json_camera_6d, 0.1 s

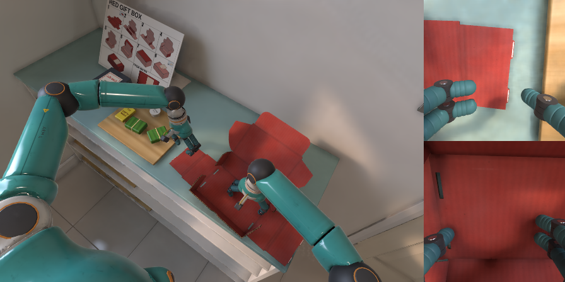R 118 205 848, -5 53 85, -79 -54 29, 96, tips 0 -57 145, 12 56 146, -12 56 146. L -98 26 924, 7 66 75, -74 -47 48, 49, tips 0 39 139, 12 -27 131, -12 -26 131. Base. Camera 1645, 7 -56 -82
{"right": {"position": [0.118, 0.205, 0.848], "rotation": [-0.612, 0.656, -0.442, -0.789, -0.540, 0.292], "gripper": 0.096, "thumb": [0.000, -0.057, 0.145], "index": [0.012, 0.056, 0.146], "middle": [-0.012, 0.056, 0.146]}, "left": {"position": [-0.098, 0.026, 0.924], "rotation": [-0.670, 0.589, -0.452, -0.739, -0.469, 0.484], "gripper": 0.049, "thumb": [0.000, 0.039, 0.139], "index": [0.012, -0.027, 0.131], "middle": [-0.012, -0.026, 0.131]}, "base": [0.000, 0.000, 0.000]}

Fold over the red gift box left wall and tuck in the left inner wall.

{"right": {"position": [0.120, 0.212, 0.855], "rotation": [-0.611, 0.656, -0.443, -0.790, -0.540, 0.290], "gripper": 0.099, "thumb": [0.000, -0.061, 0.145], "index": [0.012, 0.054, 0.147], "middle": [-0.012, 0.056, 0.146]}, "left": {"position": [-0.098, 0.031, 0.931], "rotation": [-0.670, 0.586, -0.456, -0.739, -0.464, 0.489], "gripper": 0.036, "thumb": [0.000, 0.029, 0.129], "index": [0.012, -0.024, 0.131], "middle": [-0.012, -0.023, 0.131]}, "base": [0.000, 0.000, 0.000]}
